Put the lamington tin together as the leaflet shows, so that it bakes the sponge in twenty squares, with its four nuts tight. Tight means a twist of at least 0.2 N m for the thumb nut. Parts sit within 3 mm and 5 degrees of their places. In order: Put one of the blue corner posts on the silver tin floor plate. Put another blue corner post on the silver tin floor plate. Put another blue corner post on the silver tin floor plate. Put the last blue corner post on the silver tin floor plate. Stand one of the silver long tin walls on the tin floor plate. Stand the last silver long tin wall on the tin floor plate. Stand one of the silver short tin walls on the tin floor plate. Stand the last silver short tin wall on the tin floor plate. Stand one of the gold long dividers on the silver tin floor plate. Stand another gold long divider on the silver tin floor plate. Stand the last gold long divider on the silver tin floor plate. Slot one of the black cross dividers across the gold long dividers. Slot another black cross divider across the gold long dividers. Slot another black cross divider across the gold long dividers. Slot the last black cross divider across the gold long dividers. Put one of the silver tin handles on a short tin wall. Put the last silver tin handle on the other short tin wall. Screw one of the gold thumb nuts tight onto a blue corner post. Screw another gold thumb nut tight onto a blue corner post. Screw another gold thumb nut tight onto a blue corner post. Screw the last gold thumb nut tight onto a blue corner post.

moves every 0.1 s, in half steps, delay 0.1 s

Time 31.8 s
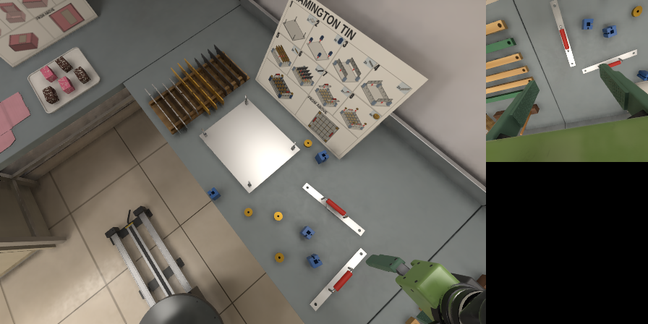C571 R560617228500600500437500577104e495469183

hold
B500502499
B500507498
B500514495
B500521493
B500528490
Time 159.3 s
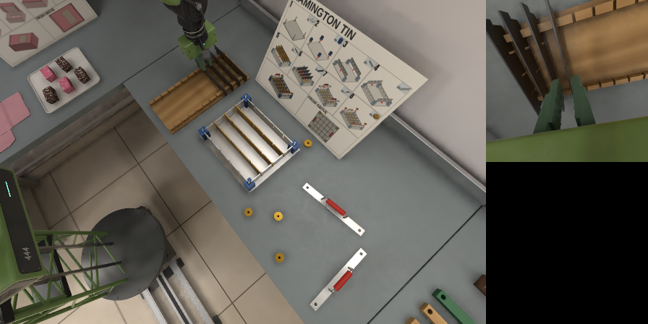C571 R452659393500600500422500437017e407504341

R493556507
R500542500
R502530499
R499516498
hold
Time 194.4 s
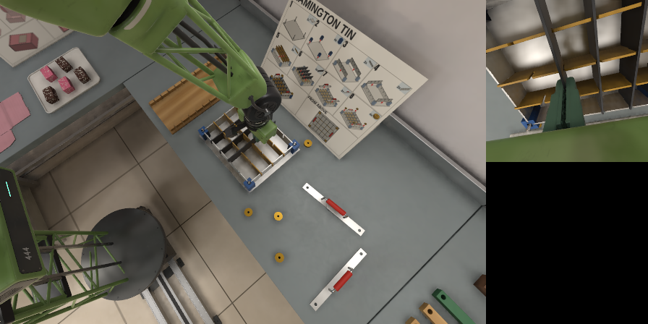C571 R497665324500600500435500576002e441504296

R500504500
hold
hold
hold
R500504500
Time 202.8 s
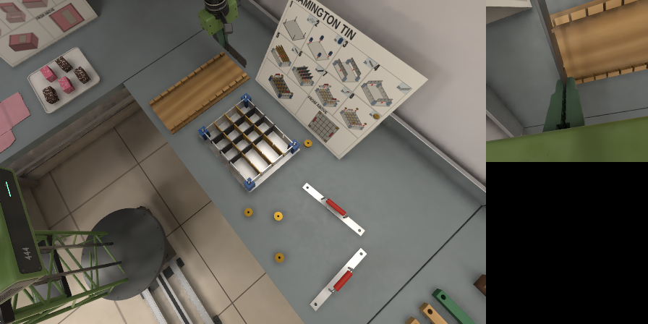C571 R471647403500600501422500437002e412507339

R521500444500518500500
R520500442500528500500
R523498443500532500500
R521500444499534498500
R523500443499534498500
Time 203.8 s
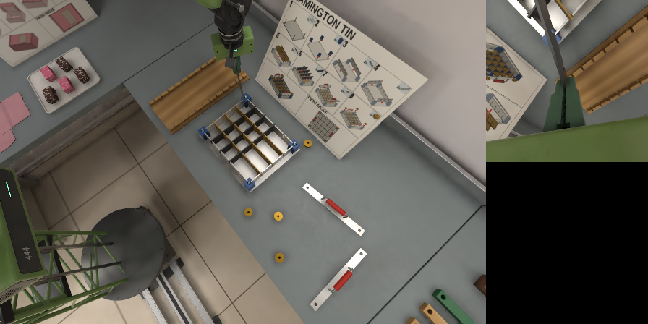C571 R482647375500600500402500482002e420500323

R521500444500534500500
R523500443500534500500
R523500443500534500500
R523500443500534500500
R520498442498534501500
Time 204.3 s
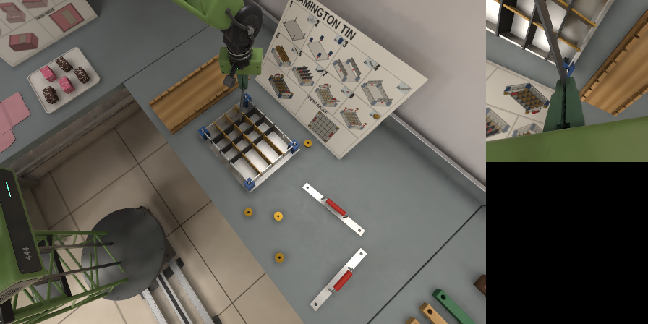C571 R489647358500600501401500517002e426497312

R520498442498532501500
R523500443499532498500
R523500443499534498500
R521500444500534500500
R522500441500534500500
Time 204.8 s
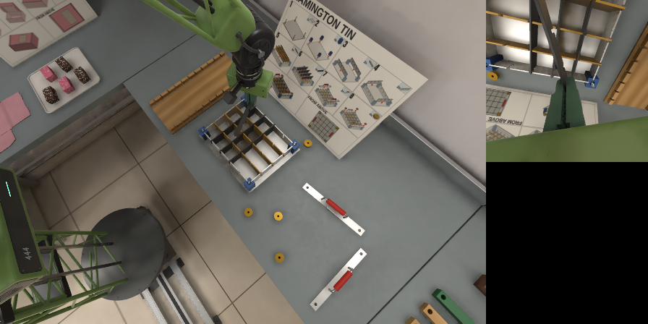C571 R495647342500600500411500546002e430495303

R522500441500534500500
R520500442500534500500
R521500444500532500500
R521500444500530500500
R521502444498522501500
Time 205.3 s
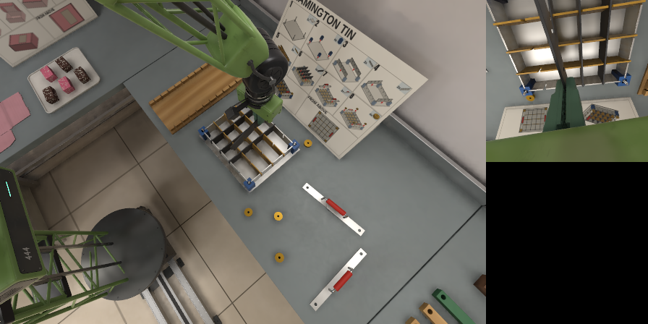C571 R500647329500600500428500569002e434494295

R521506444498510501500
R518518453500504500500
R513532464
R507542481
R501538494
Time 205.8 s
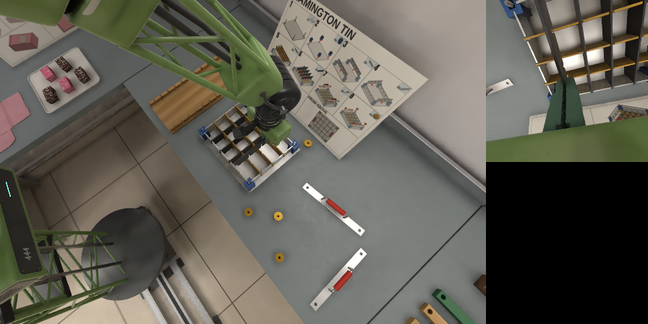C571 R505652315500600500436500577002e440498287

R500528500
R500518500
R500510500
hold
hold
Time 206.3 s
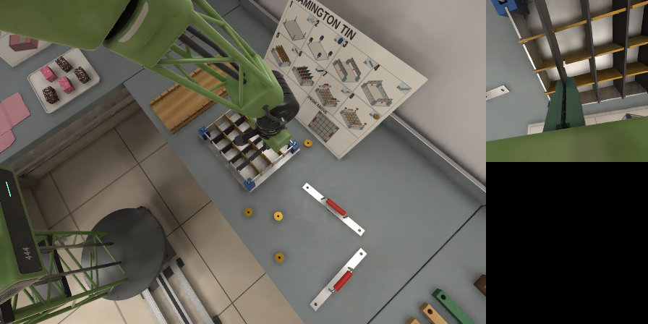C571 R505658315500600500436500577002e442501288

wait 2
R500502500
R501504502
R501508502500498500500
R500510500
R500512500
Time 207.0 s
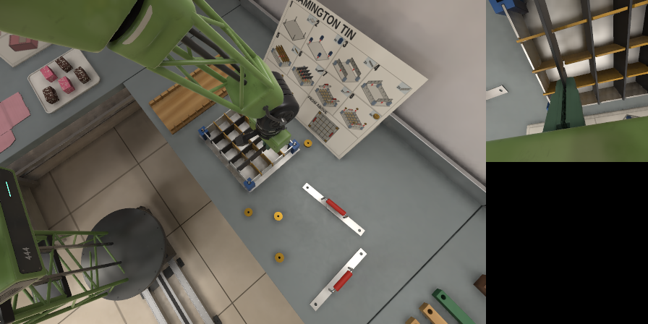C571 R505659315500600500435500576002e443502289

R500512500
R500514500
R500514500
R500514500
R500512500
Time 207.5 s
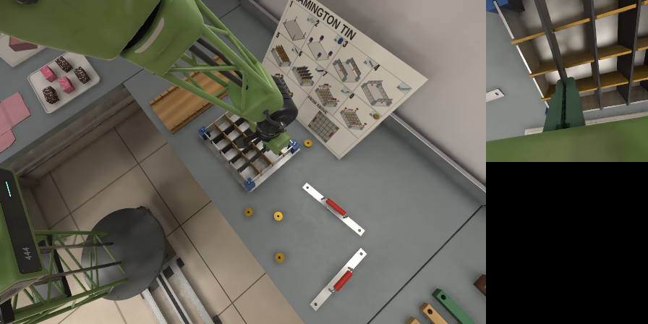C571 R505663315500600500435500576002e445504289

R499510498
R500508500
R500506500
R500506500
hold
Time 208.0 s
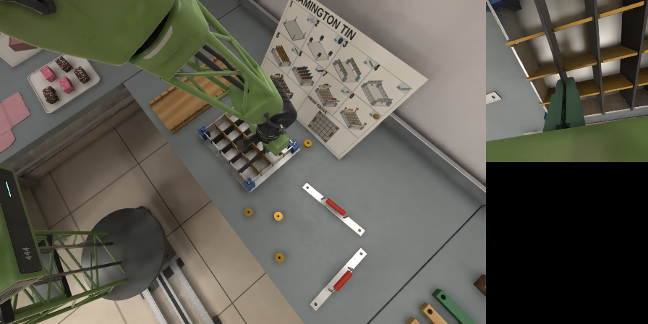C571 R505665315500600500435500576002e446506290

hold
hold
R500504500
R500508500
R500512500
R500512500
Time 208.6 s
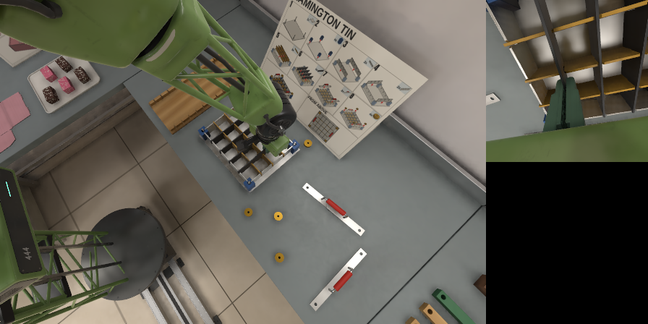C571 R505666315500600500435500576002e446507290

R500512500
R500510500
R500506500
R500504500
hold
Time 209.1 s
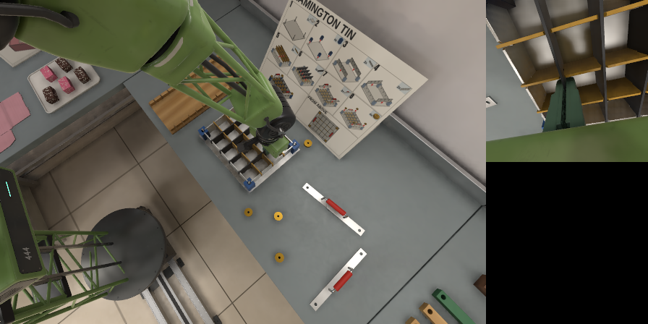C571 R505669315500600500435500576002e447509290

hold
hold
R500500500500500500514
R500500500500500500511
hold
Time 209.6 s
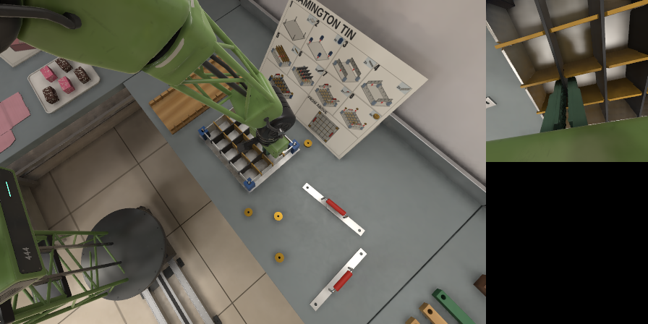C571 R505669315500600500435500576012e447509290

hold
hold
hold
hold
hold
R500496500
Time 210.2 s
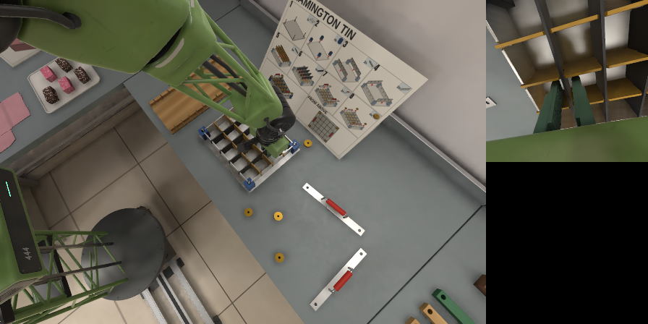C571 R505669315500600500435500576017e447509290

R500492500
R500484500
R500478500
R500470500
R500466500
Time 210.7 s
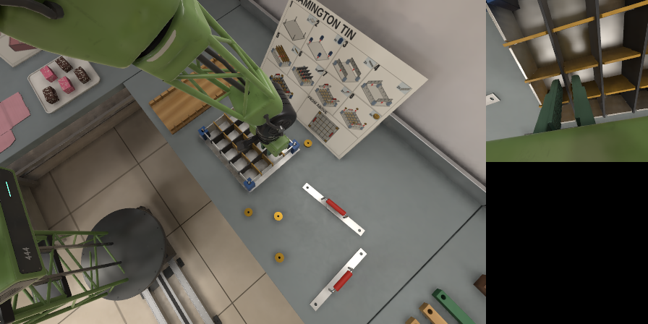C571 R505665315500600500435500576017e446507290

R500464500
R501464502500502500519
R505466504500506500500
R506468506500510500500
R513476513500520500500
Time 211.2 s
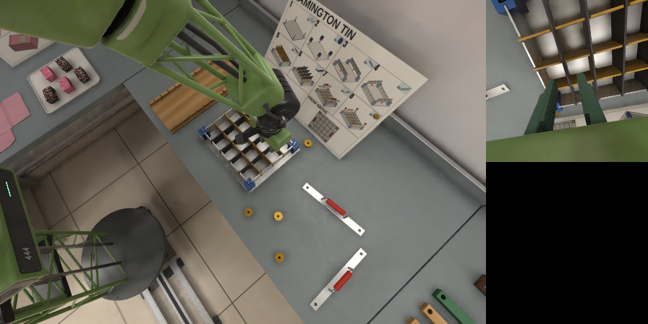C571 R506655315500600500438500579036e441500288

R520486521500528500500
R526494526500532500500
R526498526500534500500
R525500525500534500500
R525502525500534500500
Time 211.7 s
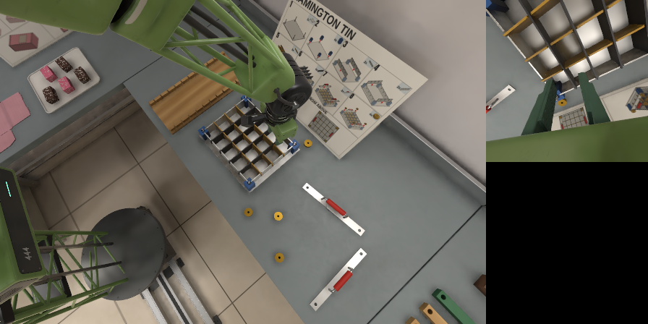C571 R512653322500600500463500593036e442503291

R525500525500534500500
R525500525500534500500
R525502525500534500500
R525500525500534500500
R526500526502534499500
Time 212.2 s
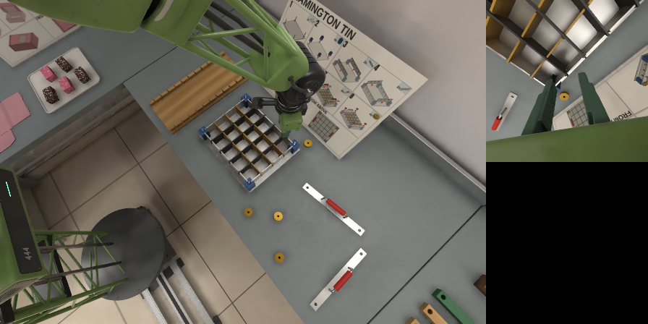C571 R518653328500600500491500600036e444507294

R526502526502534499500
R526502526500534500500
R526502526500534500500
R525500525500532500500
R525502525500532500500
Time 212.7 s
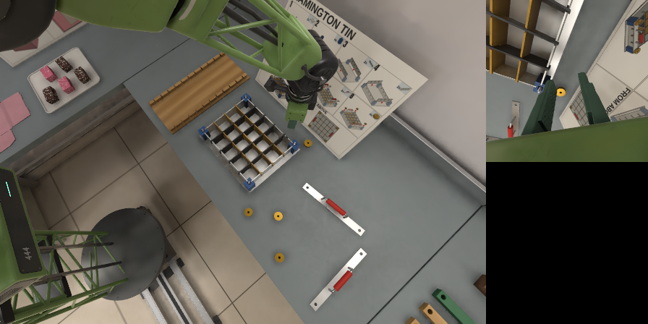C571 R525653334500600500523500597036e447512297

R521502522500528500500
R516500518499524498500
R512498511499518498500
R508500509502510499500
R505502504502504499500
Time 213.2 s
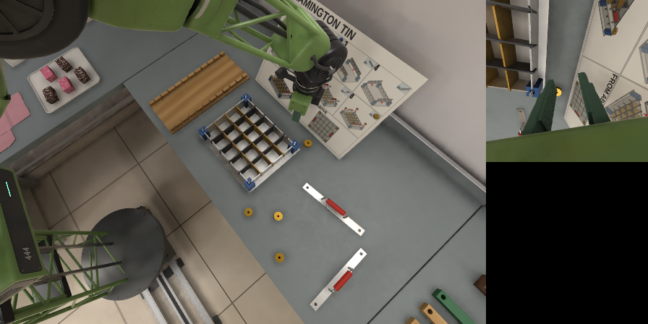C571 R530653339500600499544500590036e449517300

R500502500500502500500
R500500500
hold
B500500499
B500500490
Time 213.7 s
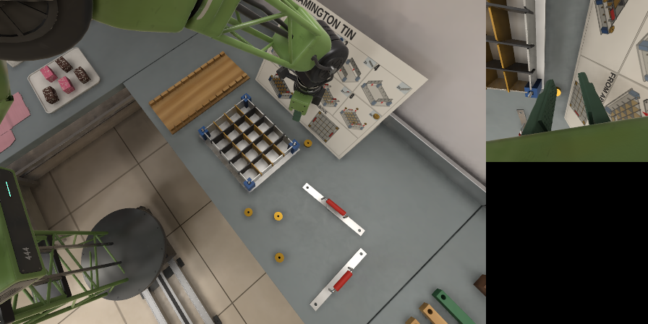C571 R530653339500600500545500589036e449518300

B500500474
B500500456
B500500443
B500500437
B500500438
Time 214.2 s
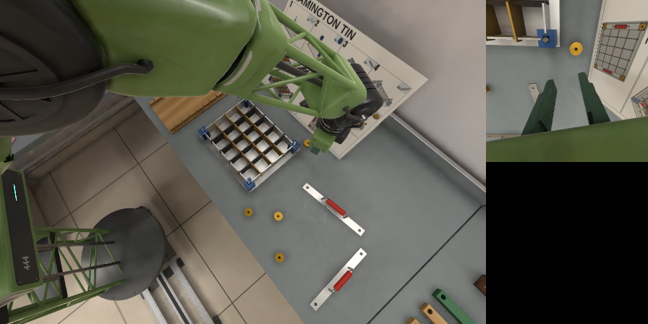C571 R544653306500600500557500582036e456518283

B500500446
B500500459
B500500477
hold
hold
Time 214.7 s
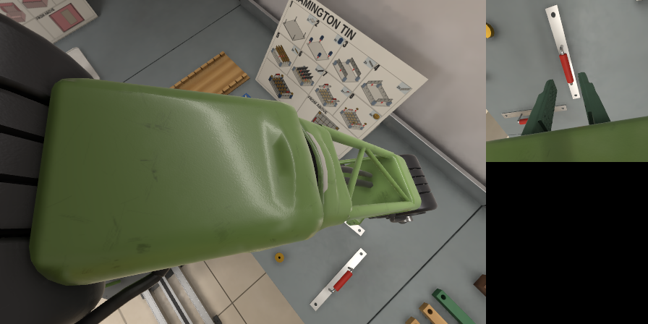C571 R553653269500600500569500573036e464518254

hold
hold
hold
R500508500
R499520498
R500538496
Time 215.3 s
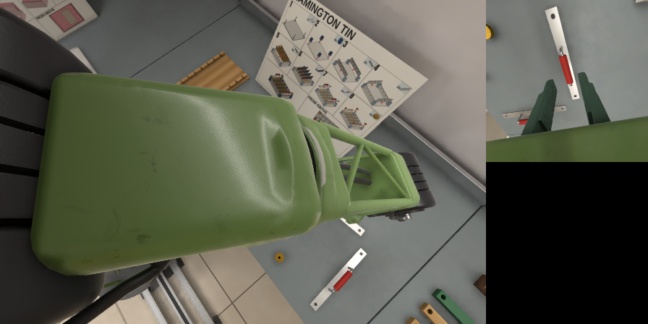C571 R553655269500600500569500573036e465519255

R500548496
R502552499
R501552502
R500542500
R500526500
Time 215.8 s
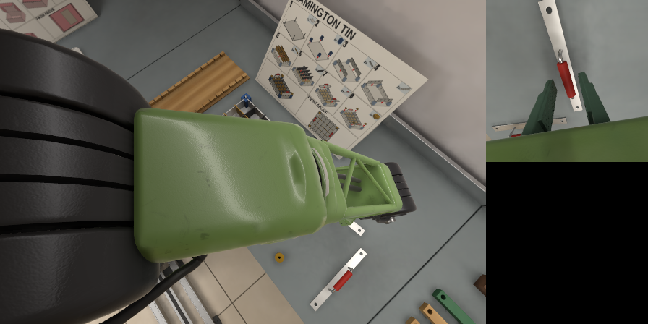C571 R553667269500600500569500573036e469527255

R500512500
hold
hold
hold
hold
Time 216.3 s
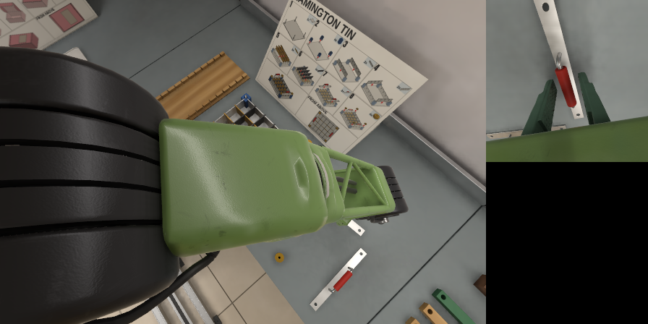C571 R553670269500600500569500573036e469528255

R500500500500500500471
hold
hold
hold
hold
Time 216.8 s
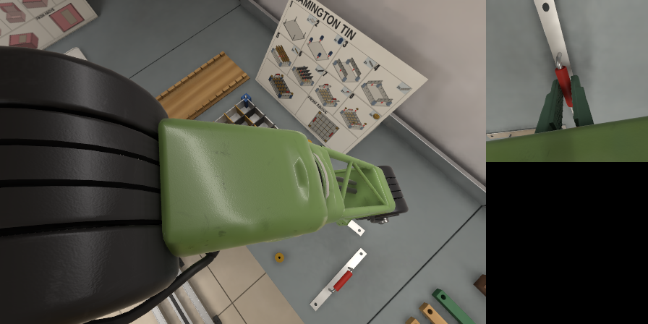C571 R553670269500600500569500573014e469528255

hold
hold
hold
R500492500
R500482500
R499466498
